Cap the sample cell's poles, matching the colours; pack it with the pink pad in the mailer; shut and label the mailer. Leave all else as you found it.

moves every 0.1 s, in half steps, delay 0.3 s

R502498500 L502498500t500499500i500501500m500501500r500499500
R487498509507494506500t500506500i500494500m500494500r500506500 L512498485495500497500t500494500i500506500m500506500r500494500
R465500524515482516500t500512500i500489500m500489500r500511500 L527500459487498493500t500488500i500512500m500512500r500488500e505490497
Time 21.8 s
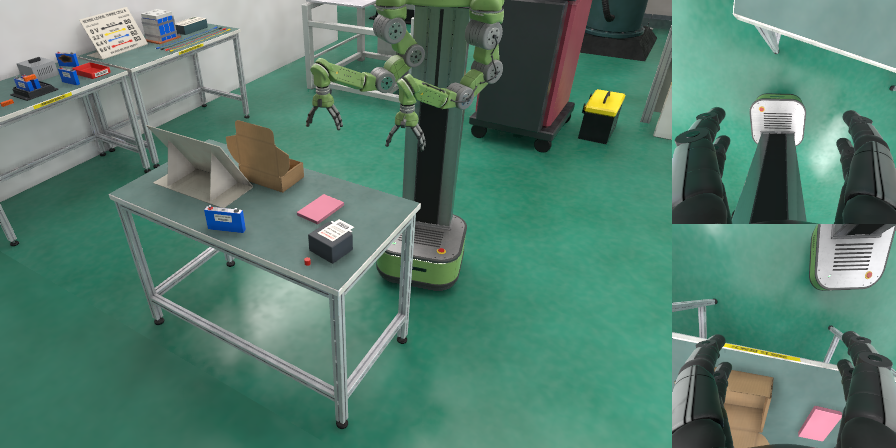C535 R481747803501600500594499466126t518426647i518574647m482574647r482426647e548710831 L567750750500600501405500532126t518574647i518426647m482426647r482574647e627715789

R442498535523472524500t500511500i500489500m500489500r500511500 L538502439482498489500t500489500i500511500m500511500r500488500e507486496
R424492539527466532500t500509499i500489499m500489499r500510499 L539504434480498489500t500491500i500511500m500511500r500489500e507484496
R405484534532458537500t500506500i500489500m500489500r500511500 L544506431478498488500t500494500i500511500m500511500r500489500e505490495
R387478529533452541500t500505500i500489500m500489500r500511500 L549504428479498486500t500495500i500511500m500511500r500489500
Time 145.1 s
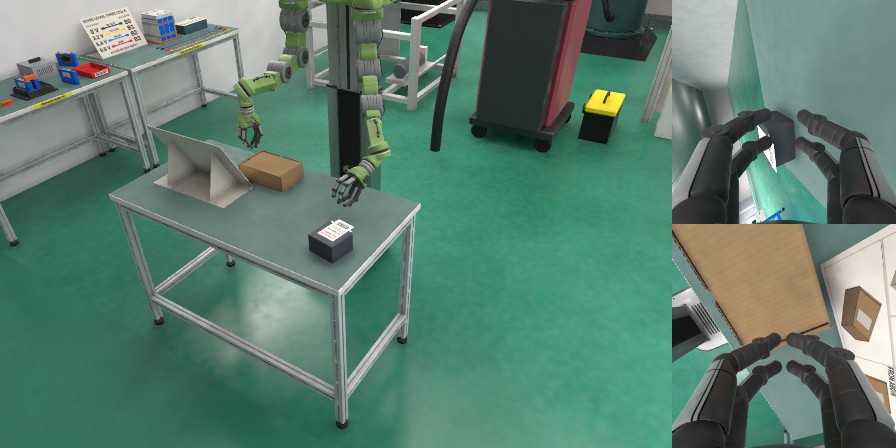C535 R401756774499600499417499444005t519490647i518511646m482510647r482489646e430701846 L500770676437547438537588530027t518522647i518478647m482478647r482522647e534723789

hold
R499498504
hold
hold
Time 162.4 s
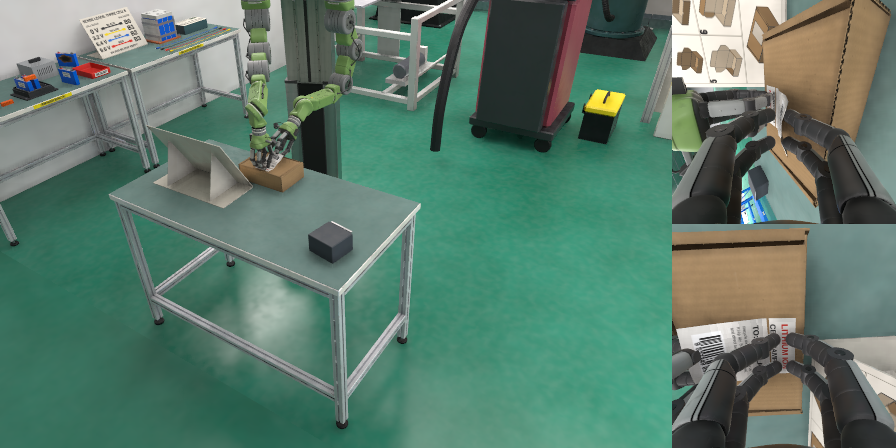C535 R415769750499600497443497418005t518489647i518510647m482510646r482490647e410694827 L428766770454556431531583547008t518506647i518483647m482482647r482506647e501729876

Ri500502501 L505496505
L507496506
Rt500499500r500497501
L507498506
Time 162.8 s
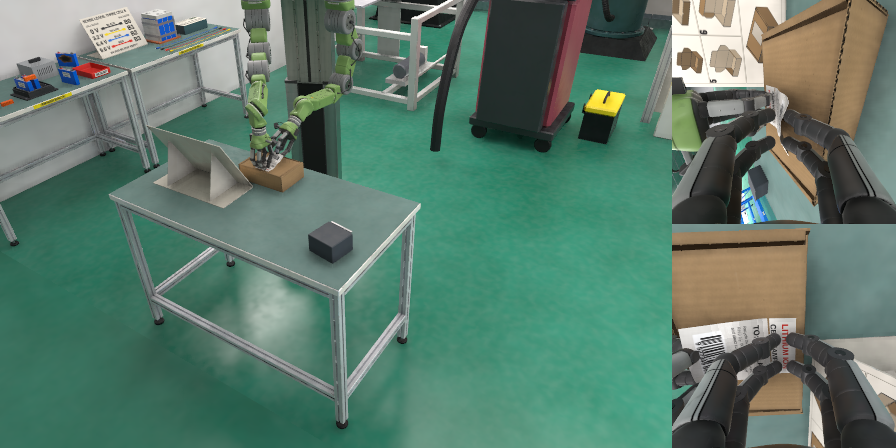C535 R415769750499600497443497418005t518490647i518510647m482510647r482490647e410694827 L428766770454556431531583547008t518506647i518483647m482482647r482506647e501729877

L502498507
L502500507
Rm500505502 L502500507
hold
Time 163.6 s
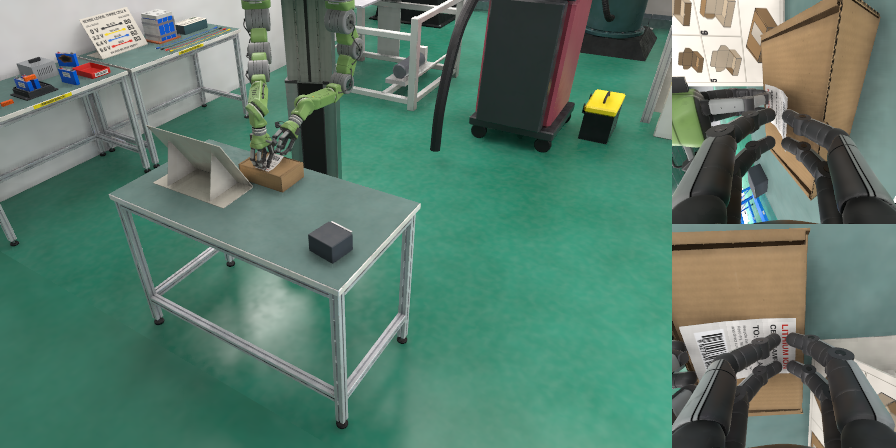C535 R415769750498600497443496418005t518489647i518510647m482510647r482490646e410694827 L429765772454556431531583547006t518505646i518483647m482482647r482505646e502729878

Rt500499500m500505502 L500500500
Rt500499500
hold
hold
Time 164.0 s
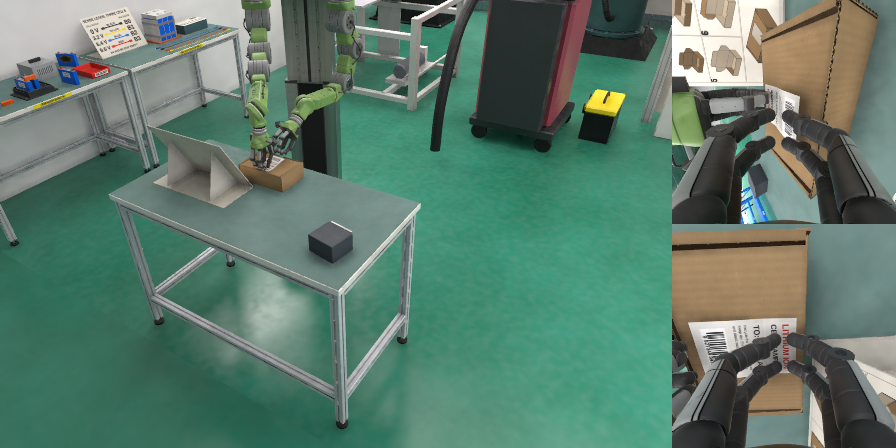C535 R416769750498600497443496418005t518490647i518511647m482511647r482490647e410694827 L430765772454556431531583547006t518505646i518483647m482482647r482505646e502729878

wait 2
L499502498
R500522508
hold
Rr500496501
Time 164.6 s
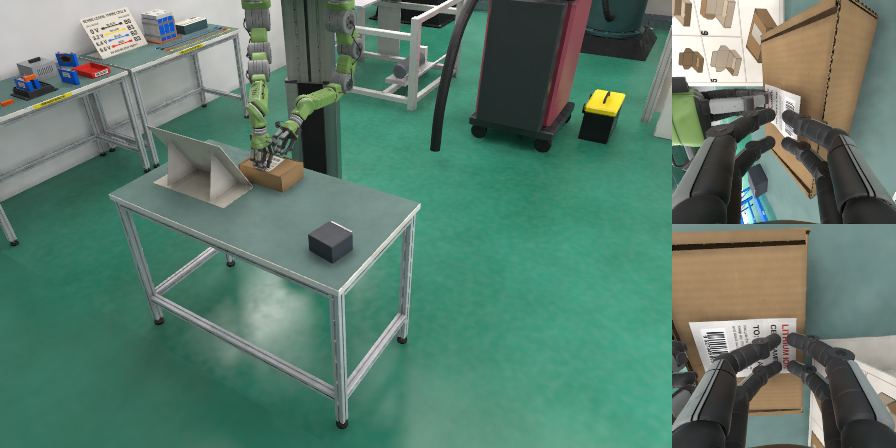C535 R416769750498600497443496418005t518490647i518511647m482511647r482490647e410694827 L430765772454556431531583547006t518505646i518483647m482482647r482505646e502729878

hold
L500500502t500511501i500502500m500502500r500511501
L503500505t500516501i500496500m500497500r500516501
L506498508t500520501i500490500m500491500r500520501
L508498510t500518500i500485500m500485500r500520500
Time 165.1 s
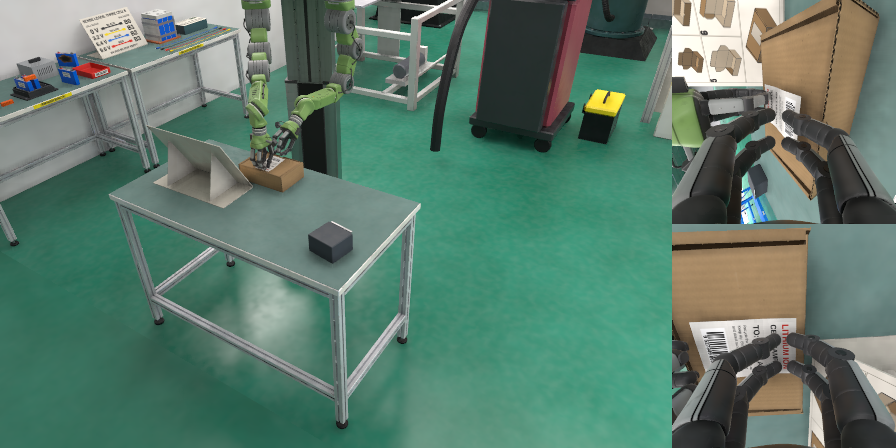C535 R415769750498600497443496418005t518490647i518511646m482511646r482489646e410694827 L429765772454556431531583547006t518505646i518483647m482482647r482505646e502729878

L512496517502500499500t500516500i500484500m500484500r500518500
L519490530
R501510511 L535480534505500497500r500506500
R502492515r500497502 L555474526508500494500
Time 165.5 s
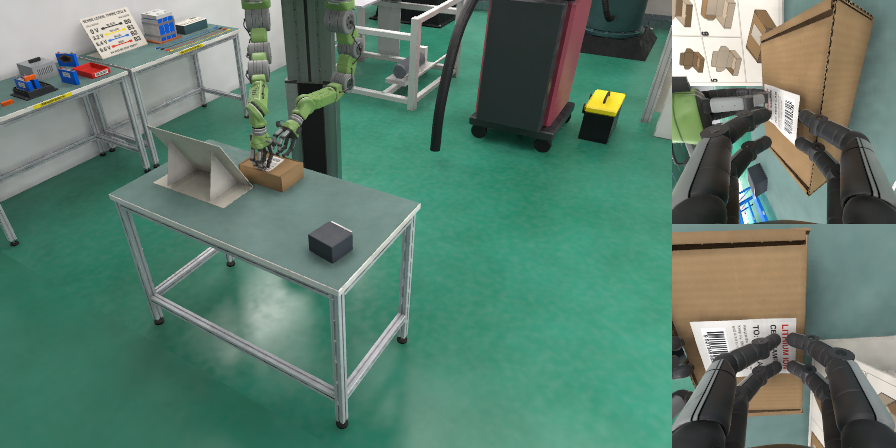C535 R415769750498600497443496418005t518489646i518511646m482510646r482489646e410694827 L430765773454556431531583547035t518526647i518475647m482475647r482524647e503729880

R510482525i500500501 L569470511510500492500
R521478538i500499500m500501501r500502500e509526539 L575468496510500492500
R526490544i500498499m500497499r500503499e509528539 L568470490510500494500e493492502
R520510534m500496498 L554476489507500496500e487498493
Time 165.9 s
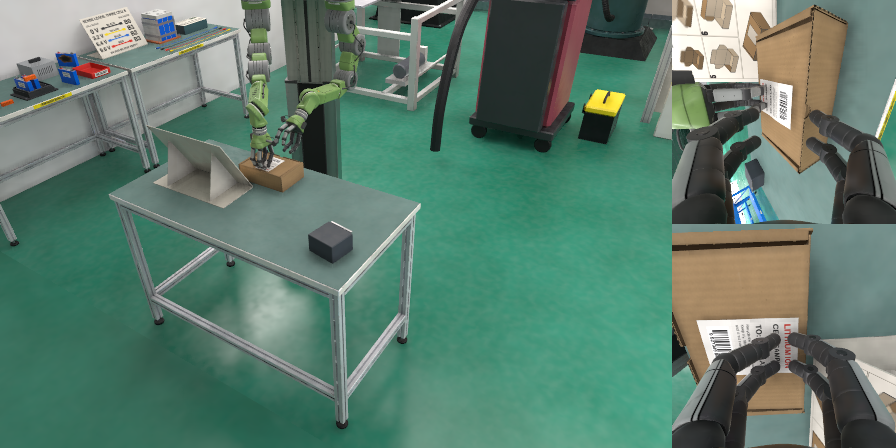C535 R416769751498600498443497418008t518489647i518512647m482514648r482487647e410695829 L438762779455560434533580550056t518536647i518464647m482464647r482536647e507727886

R514524520m500496498r500502499 L535488490505500495500e490500489
R507528512 L515494491e494498492
R502524509 Le499498496
hold
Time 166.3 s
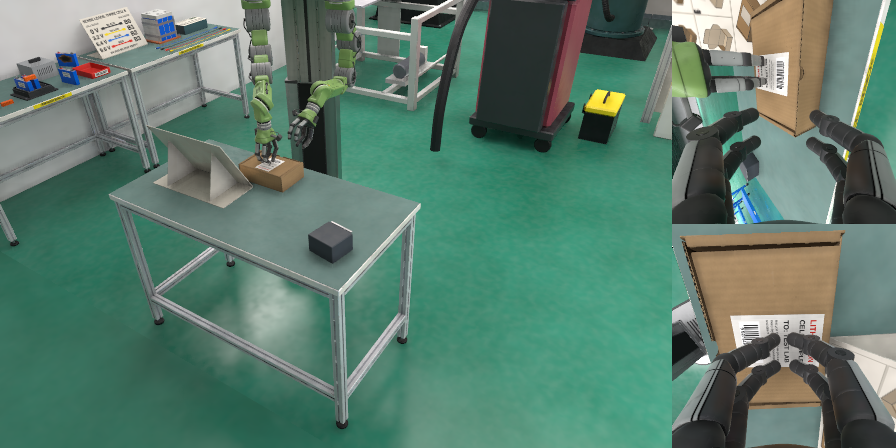C535 R420767758498600497443497418006t518489647i518511647m482513648r482488647e412700836 L452756778458566438537575555056t518536647i518464647m482464647r482536647e506725889

hold
hold
hold
R501500511
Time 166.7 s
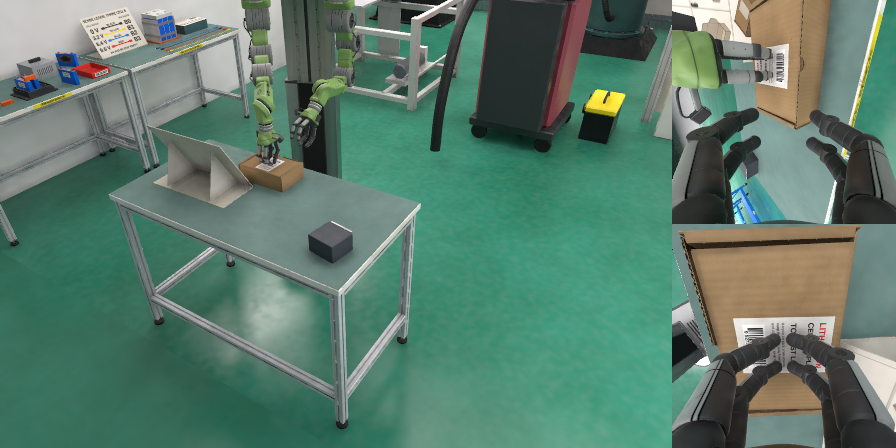C535 R421769759499600497443497418005t518489647i518511646m482511646r482490646e412701837 L454755777458567439538574556056t518536647i518464647m482464647r482536647e505725887

R506484516t501500500
R516478527
R525482539
R521502538
R514516526t499500500
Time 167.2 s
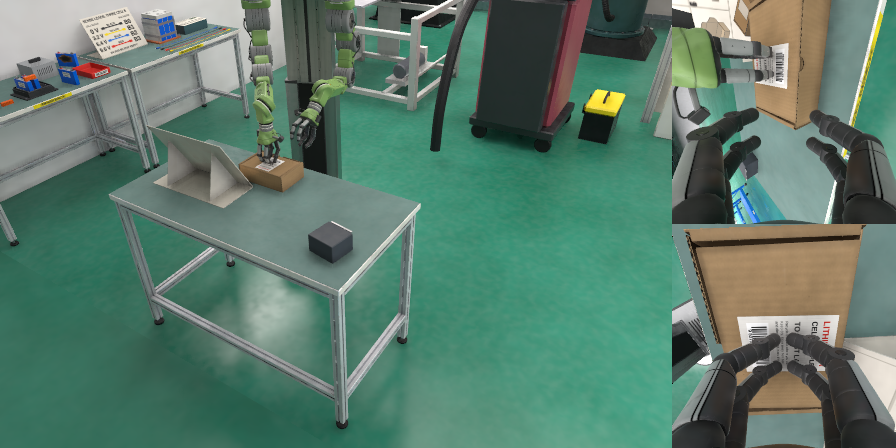C535 R422769761498600498443497418006t518489647i518511647m482511646r482490647e412701838 L454756776459567439538574556056t518536647i518464647m482464647r482536647e505725887

R507526512 L500500502
R503526505
R501516502
hold
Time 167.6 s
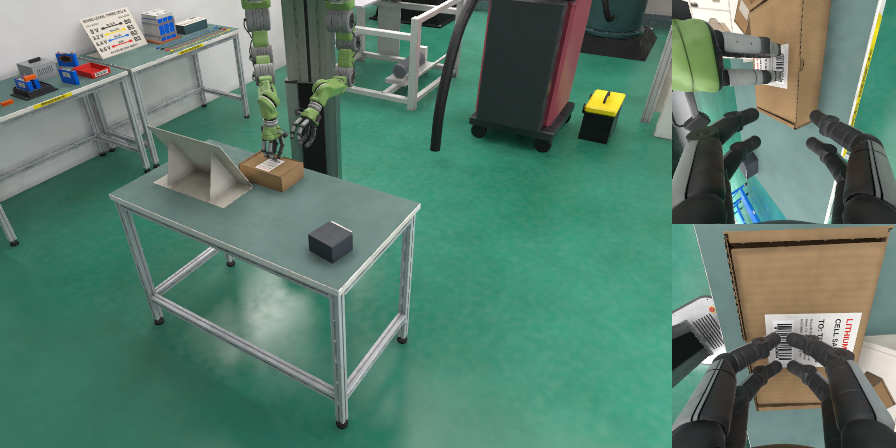C535 R426768767498600497443497418005t519489647i518511647m482511646r482490647e413704845 L454755777459567439538574556056t518536647i518464647m482464647r482536647e505725888

hold
Rm500500501
R499512504t501496501i500505501m500504501r500495501
R498492500t501489501i500512501m500511501r500488501
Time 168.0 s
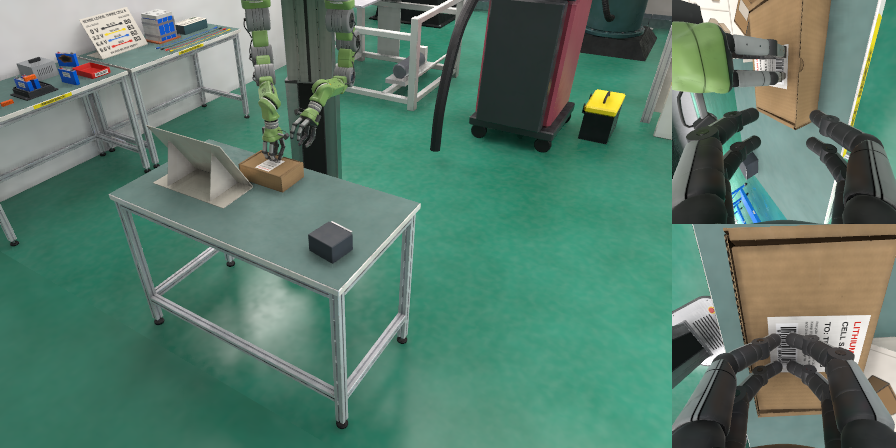C535 R427770767498600497443497418005t518490646i518510646m482510646r482490646e414704845 L454755777459567439538574556056t518536647i518464647m482464647r482536647e505725887

R491468494502500499500t501482500i500520500m500519500r500480500
R477442484t500480500i500522500m500521500r500479500
R462428480502500499500t500483500i500518500m500518500r500483500
R450428477t500485500i500515500m500516500r500485500
R445434474t500490500i500511500m500511500r500489500
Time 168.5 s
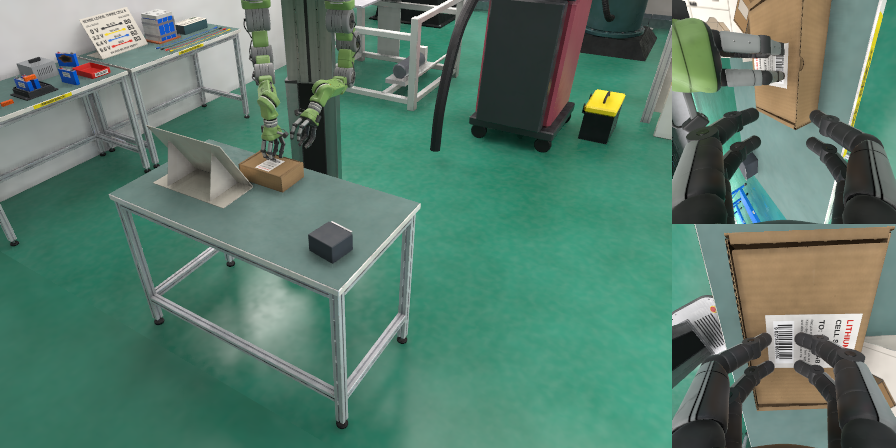C535 R425766766499600498443498418032t519476647i518523647m482523647r482477647e413703844 L454756777459567439538574556056t518536647i518464647m482464647r482536647e505725887

R450446477m500507500
R461458482i500503500
R478478490
R492492498
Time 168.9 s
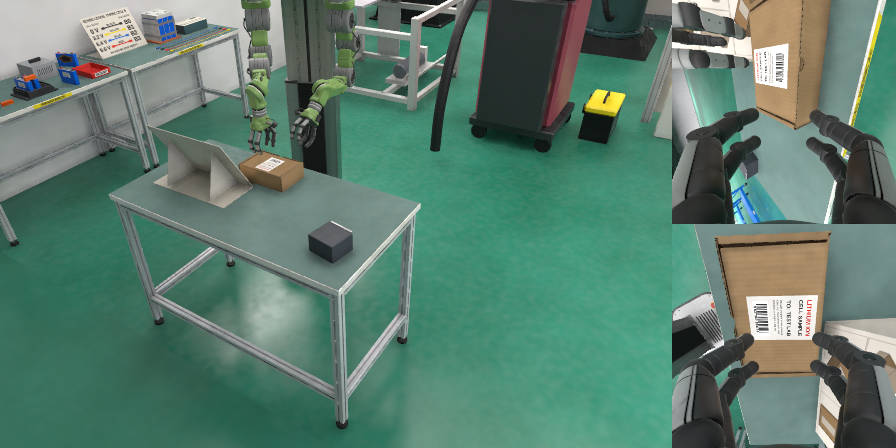C535 R415752761500600499443499418067t519458647i518541647m482541647r482459647e409695839 L454755777459567439538574556056t518536647i518464647m482464647r482536647e505725888

hold
hold
hold
hold
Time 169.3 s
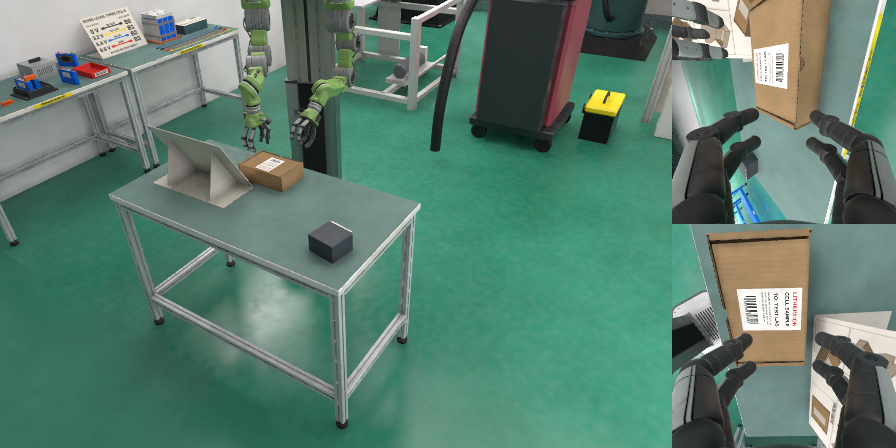C535 R411748758500600500443499418069t519457647i518543647m482543647r482457647e407691836 L454756777459567439538574556056t518536647i518464647m482464647r482536647e505725888

hold
hold
hold
hold
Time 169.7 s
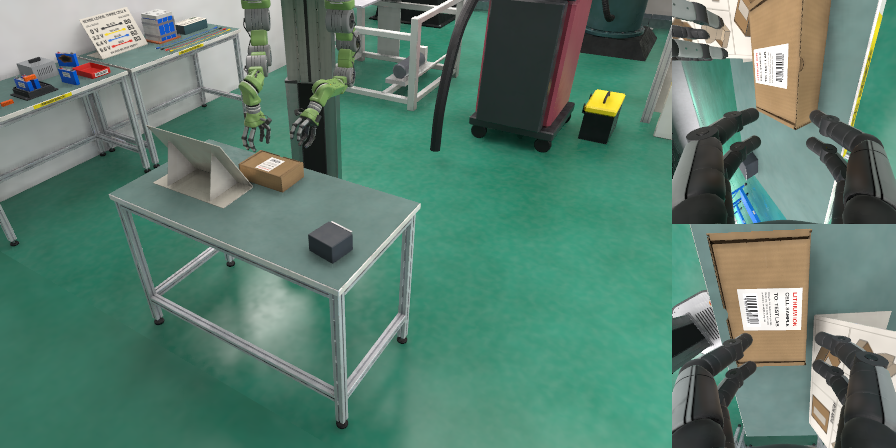C535 R411748759499600499443499418070t519457647i518543647m482543647r482457647e407691836 L454756777459567439538574556056t518536647i518464647m482464647r482536647e505725888

hold
hold
hold
hold
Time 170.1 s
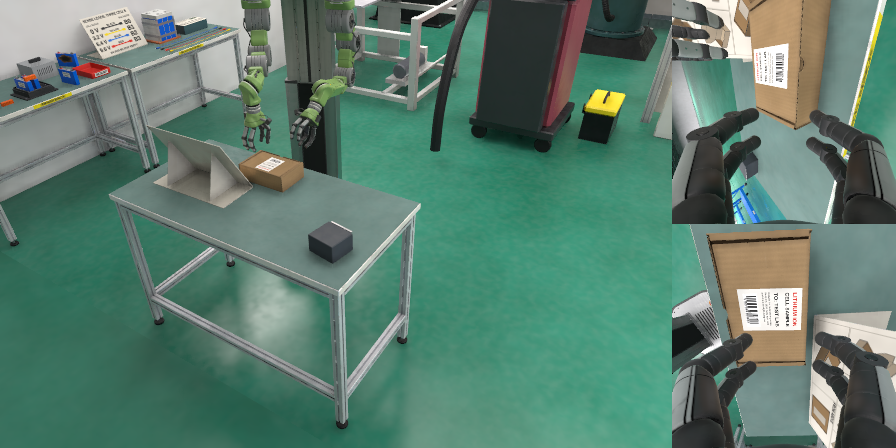C535 R411748759499600499443499418070t519457647i518543647m482543647r482457647e407691836 L454756777459567439538574556056t518536647i518464647m482464647r482536647e505725888

done
